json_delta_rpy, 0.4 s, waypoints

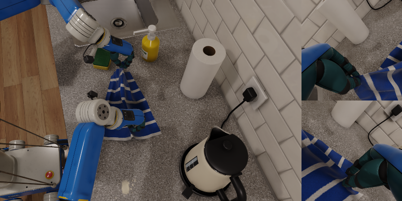R 581 -100 56, 3 1 -100, 100 4 3, 0, tips 15 41 126, 23 51 126, 2 48 125. L 580 115 122, 1 0 -100, -100 -3 -1, 0, tips 15 -41 123, 20 -55 126, 4 -52 123. Base. Camera 528 -405 829, 15 45 -88, 98 -20 7

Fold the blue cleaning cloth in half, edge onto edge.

{"right": {"position": {"x": -12.1, "y": -7.1, "z": 44.3}, "rotation": {"roll": 0.0, "pitch": 0.6, "yaw": -0.9}, "thumb": {"thumb_x": 3.0, "thumb_y": 30.0, "thumb_z": -12.0}, "index": {"index_x": -4.0, "index_y": -19.7, "index_z": -9.0}, "middle": {"middle_x": 3.0, "middle_y": -9.0, "middle_z": -4.0}}, "left": {"position": {"x": -10.6, "y": -1.7, "z": 11.8}, "thumb": {"thumb_x": 2.2, "thumb_y": -18.5, "thumb_z": -8.2}, "index": {"index_x": -0.6, "index_y": 15.7, "index_z": -6.7}, "middle": {"middle_x": 0.7, "middle_y": 3.5, "middle_z": -1.9}}, "base": {"forward": 0.0, "left": 0.2, "turn_left": 0.0}}
